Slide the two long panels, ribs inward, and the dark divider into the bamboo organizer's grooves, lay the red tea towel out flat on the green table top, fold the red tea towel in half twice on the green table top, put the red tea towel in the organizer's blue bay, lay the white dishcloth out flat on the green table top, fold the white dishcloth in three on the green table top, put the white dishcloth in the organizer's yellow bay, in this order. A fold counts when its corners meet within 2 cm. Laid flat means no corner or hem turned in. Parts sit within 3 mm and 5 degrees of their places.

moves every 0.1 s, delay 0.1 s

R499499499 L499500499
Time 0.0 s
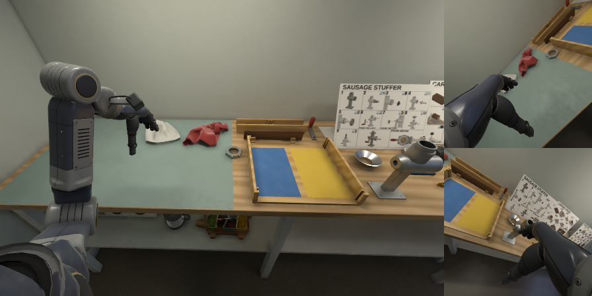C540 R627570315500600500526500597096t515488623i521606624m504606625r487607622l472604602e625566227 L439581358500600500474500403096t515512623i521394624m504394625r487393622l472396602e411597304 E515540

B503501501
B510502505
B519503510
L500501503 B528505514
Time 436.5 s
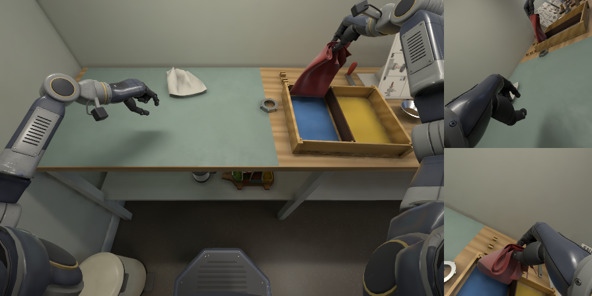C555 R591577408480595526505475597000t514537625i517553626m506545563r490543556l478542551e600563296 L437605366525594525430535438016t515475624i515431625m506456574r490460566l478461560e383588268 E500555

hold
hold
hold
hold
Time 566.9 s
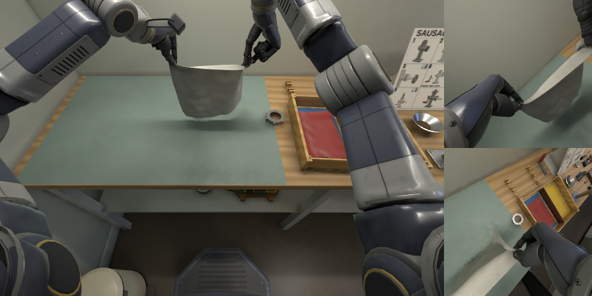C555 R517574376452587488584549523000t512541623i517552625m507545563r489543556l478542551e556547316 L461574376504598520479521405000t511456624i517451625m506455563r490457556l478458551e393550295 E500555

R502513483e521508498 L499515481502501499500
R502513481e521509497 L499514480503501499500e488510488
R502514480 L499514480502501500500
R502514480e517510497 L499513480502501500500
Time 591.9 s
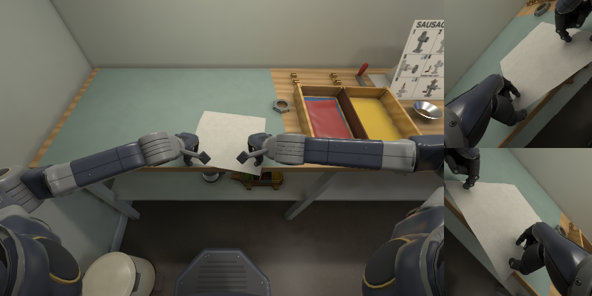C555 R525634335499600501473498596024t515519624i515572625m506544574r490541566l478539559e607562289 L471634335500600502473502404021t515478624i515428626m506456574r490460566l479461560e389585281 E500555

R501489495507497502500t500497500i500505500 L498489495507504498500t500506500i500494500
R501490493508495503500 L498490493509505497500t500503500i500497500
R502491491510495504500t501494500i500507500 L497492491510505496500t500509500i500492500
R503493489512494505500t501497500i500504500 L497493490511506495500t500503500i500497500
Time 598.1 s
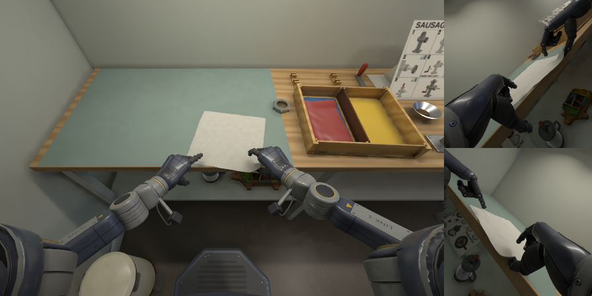C555 R525633329468581549456441568021t516522624i516572625m506543574r490540566l479539559e613594238 L472636325529583547456555429062t515506624i515400626m506456574r490460566l479461560e387601231 E500555

R502501496t499502500i499497500r500500501l500500501 L494499504497499502500
R502502497t500504500i500494500 L494499505497499501500t500501500
R502502497t500503500i500496500 L495500505497498501500
R502502496t500505500i500495500 L496501505497498502500t500501500i500499500
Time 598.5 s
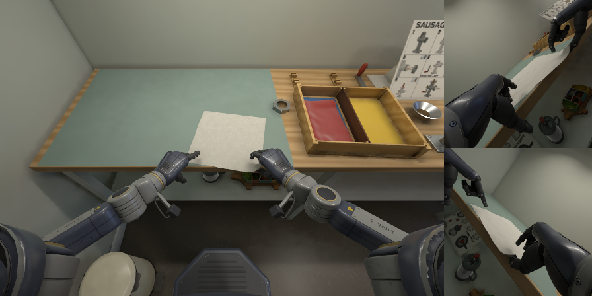C555 R526634328469581549456441568016t515525624i515568625m506544574r490540567l478539560e612594235 L470636327527586544456551426064t514507624i515400625m506456574r490460566l479461560e384598237 E500555

R502501496t500510500i500496500 L497501504498498502500
R502501496t500504500i500496500 L497502503498498502500t500501500i500498500
R502501496t500503500i500496500 L496502504497498502500e495494513
R502501497t499503500i500496500 L496502504497498502500
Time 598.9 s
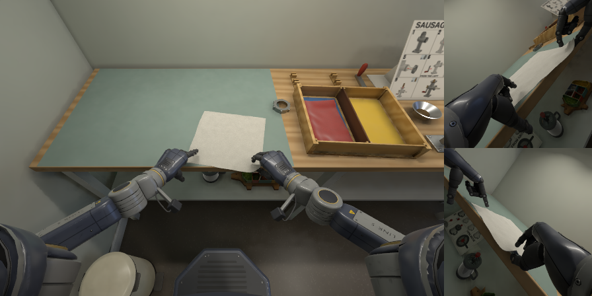C555 R527634327469581549456441568007t515531624i515562625m506544574r490540567l478539560e612595232 L468637330522589540457546422066t514508624i515399625m506456574r490460566l479461560e382595242 E500555

R501501497i500495500 L496501503
R501501497t500504500i501495500 L497500502499499501500
Rt500504500i500495500 L499500500
Rt500504500i500495500
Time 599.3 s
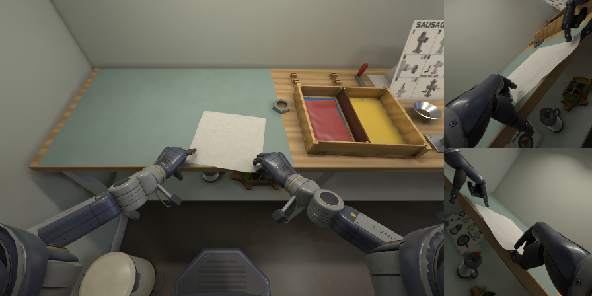C555 R527635326468581549456441568000t515536624i516557626m506544575r490540567l478539560e611595231 L467638331520590539458544421065t514508624i515400625m506456574r490460566l479461560e381594245 E500555

Rt500504500i500495500
Rt500504500i501495500
Rt500504500i501495499
Rt500505500i501494498
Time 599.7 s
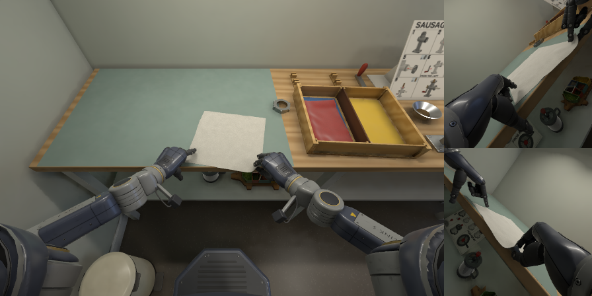C555 R527635326468581549456441568000t515538625i517554626m506544575r490540567l478539560e611595231 L467638330520590539458544421065t514508624i515400625m506456574r490460566l479461560e381594245 E500555

Rt500507499i501493498
Rt501508498i501494498l500500499
Rt502519493i503482493m500500497r500500498l501500498
Rt504531486i506471486r500500497l501500497
Rt505538482i507466481m500500497r500500497
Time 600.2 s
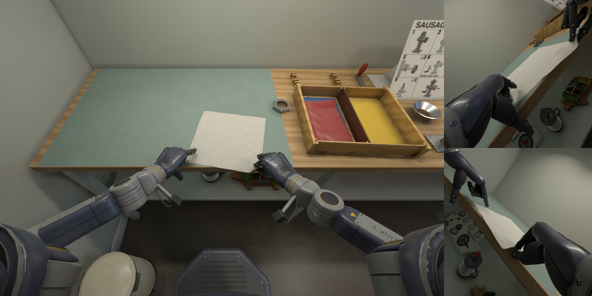C555 R527635326468581549456441568000t515538626i517551625m506544573r490540565l479539559e611595231 L467638330520590539458544421065t514508624i515400625m506456574r490460566l479461560e381594245 E500555

Rt504539482m500500497r500500497l501500497
Rm500500497r500500497
Rm500500497r500500497l500500498 L500501499
Rm500500497r500500497l500500498 L500502499
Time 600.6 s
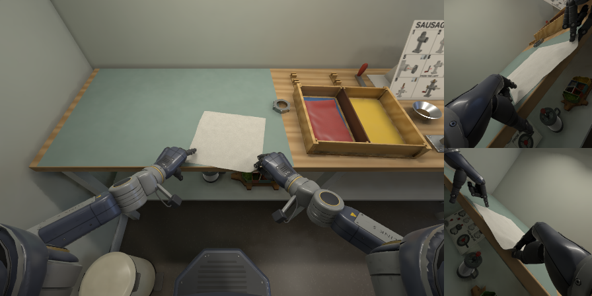C555 R527635326468581549456441568000t514539626i517551625m506544569r490540562l480539555e611595231 L467638330520590539458544421065t514508624i515400625m506456574r490460566l479461560e381594245 E500555

Rm500500497l500500498 L500504499
Rm500500497r500501497l500501498 L500505499
Rm500500497l500501498 L500506499
L500506499
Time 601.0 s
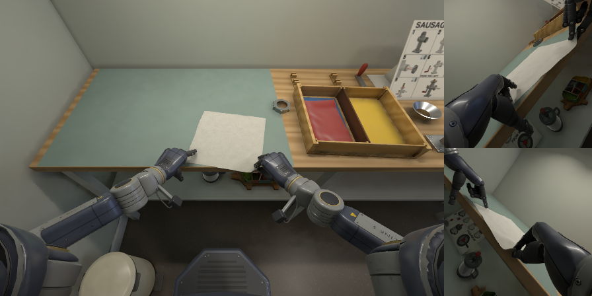C555 R527635326468581549456441568000t514540626i517551625m506544565r490540558l479540553e611595231 L467640330520590539458544421065t514508624i515400625m506456574r490460566l479461560e382596244 E500555

Rm500501498r500501498l500501499 L500504499
Rl500501499 L500502499
Rr499501499
Rr499502499l500501499
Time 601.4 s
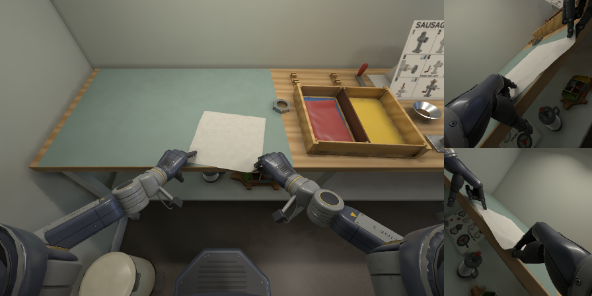C555 R527635326468581549456441568000t514540626i517551626m506545563r490541556l478541551e611595231 L467642330520590539458544421066t514508624i515399625m506456574r490460566l479461560e383597243 E500555

L500501500i501498500
hold
hold
hold
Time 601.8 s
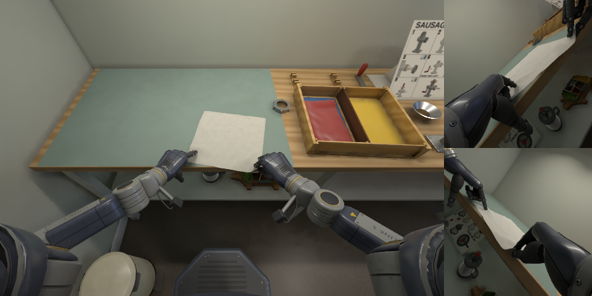C555 R527635326468581549456441568000t514540626i517551626m506545563r490543556l478542551e611595231 L467642331520590539458544421067t514508624i515397625m506456574r490460566l479461560e383597243 E500555

L500500498
L499500497
L498500495i500501501
L498501493i500502501
L498500492
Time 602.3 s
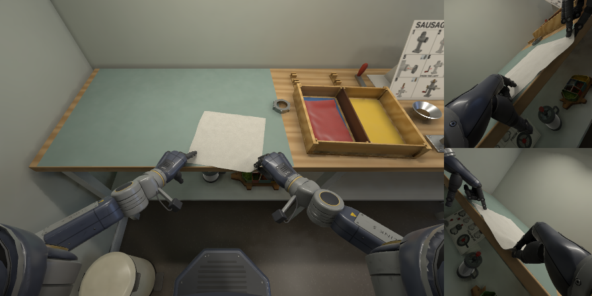C555 R527635326468581549456441568000t514540626i517551626m506545563r490543556l478542551e611595231 L466642328521590539458544421067t514508624i515396624m506456574r490460566l479461560e383597241 E500555

L498500492i500503501
L499500492i500503501
L498500491i500504501
L498500491
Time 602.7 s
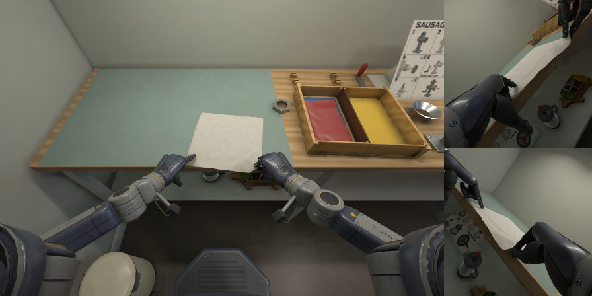C555 R527635326468581549456441568000t514540626i517551626m506545563r490543556l478542551e611595231 L465642325521590539458544421067t514508624i515397624m506456574r490460566l479461560e383596236 E500555

L499500491
L499501491
L499501492i500504501
L499501494
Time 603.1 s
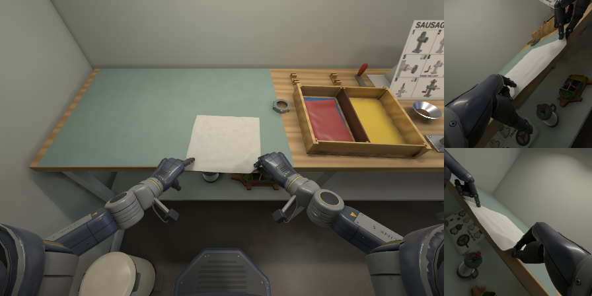C555 R527635326468581549456441568000t514540626i517551626m506545563r490543556l478542551e611595231 L465642322521590539458545421067t514508624i515397624m506456574r490460566l479461560e383596232 E500555

L500501495
hold
Li500505502
L500500499
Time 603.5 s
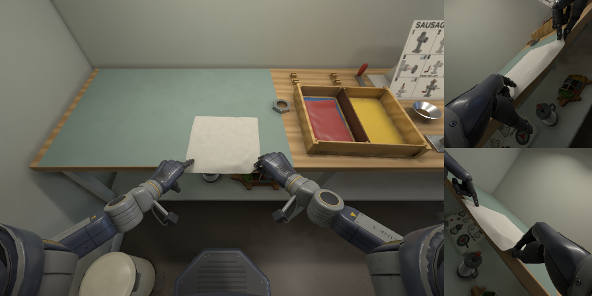C555 R527635326468581549456441568000t514540626i517552626m506545563r490543556l478542551e611595231 L465642321521589540458545421067t514508624i515397624m506456574r490460566l479461560e383596231 E500555

Li500506502
hold
L499501498
L499500497
L499498497i501505501
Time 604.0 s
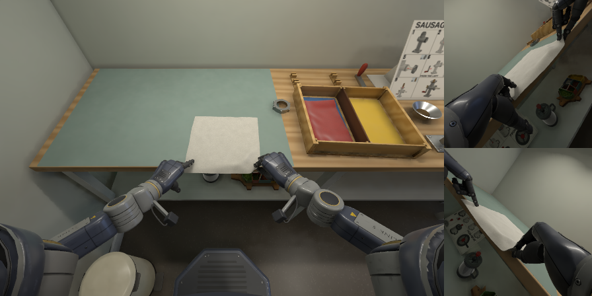C555 R527635326468581549456441568000t514540626i517552626m506545563r490543556l478542551e611595231 L465642321521589540458545421066t514508624i514398625m506456574r490460566l479461560e383596231 E500555

L500496498i501505501
L501494498
L502493499t500502500i500499500
L505496502503502498500i500495499
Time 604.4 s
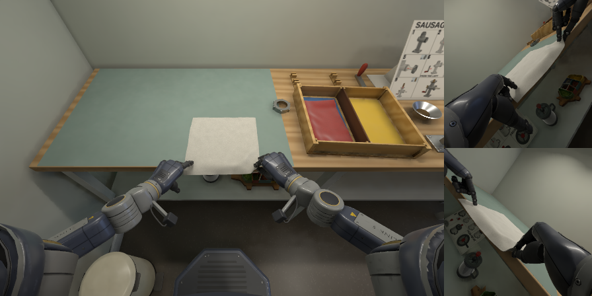C555 R527635326468581549456441568000t514540626i517552626m506545563r490543556l478542551e611595231 L465640320520590539458544421064t514508624i515403626m506456574r490460566l479461560e382594232 E500555

L508501504506504496500t501502499i500494498
L510504505507504496500i500496499
L511504505507504496500t501501500i500497499
L511504506506504496500t500502500
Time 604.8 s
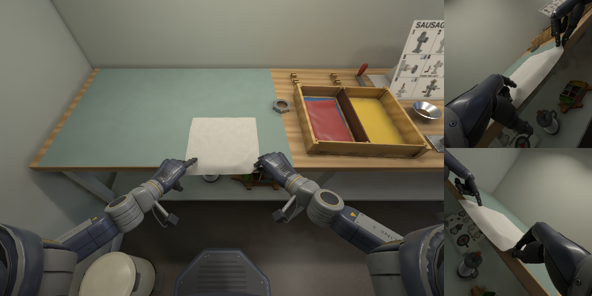C555 R527635326468581549456441568000t514540626i517552626m506545563r490543556l478542551e611595231 L469641323527585545456553427069t515510623i515396624m506456574r490460566l479461560e388601228 E500555

L509504508505503497500t500501500
L506503510504502498500
L504501511i500497499
L503500511
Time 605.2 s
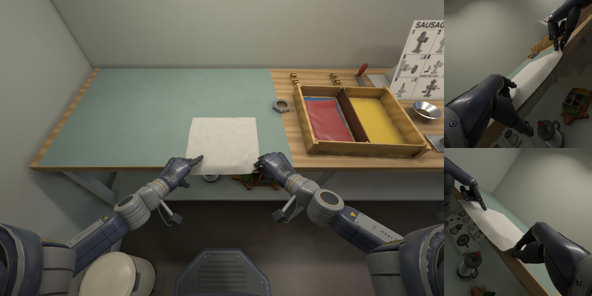C555 R527635326468581549456441568000t514540626i517552626m506545563r490543556l478542551e611595231 L472642327532581549455559433069t515512623i515399625m506456574r490460566l479461560e391605229 E500555

L501500511
L501500510
L501500508t500498501i499500500
L500497505t500496501i500505501r500500499l500500499
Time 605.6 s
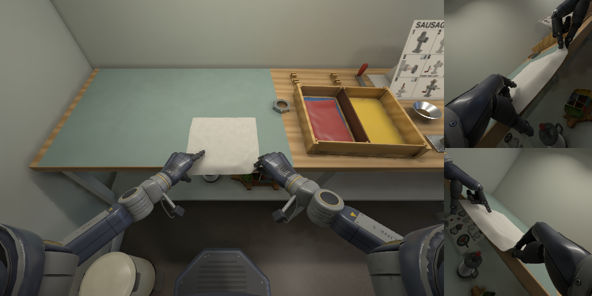C555 R527635326469581549456441568000t514540626i517552626m506545563r490543556l478542551e611595231 L473642332532581549455559433070t515511623i515397625m506456574r490460566l479461560e391606235 E500555

L498493502t500497501i500502501r500500499l501500500
L498491499t500494501i500505501
L499490497t500496500i500503500r500500501
L499491497t500497500
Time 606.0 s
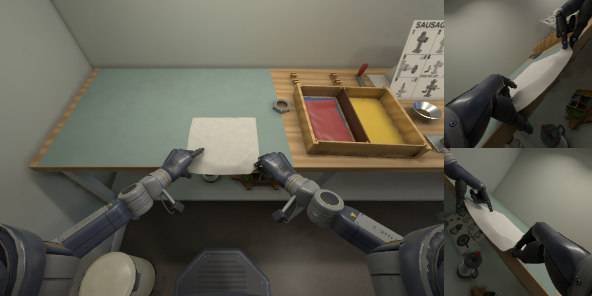C555 R527635326468581549456441568000t514540626i517552626m506545563r490543556l478542551e611595231 L473640333532581549455559433061t515505625i515402626m506456574r490460566l479461559e389604236 E500555

L498491497t500498500i500502500
L497492497t500486502i501514502m500500498r500500498l500500498
L497492497t500493500i500506500m500501500r500500499l499500500
L497492496t500492499i500507499m500500501
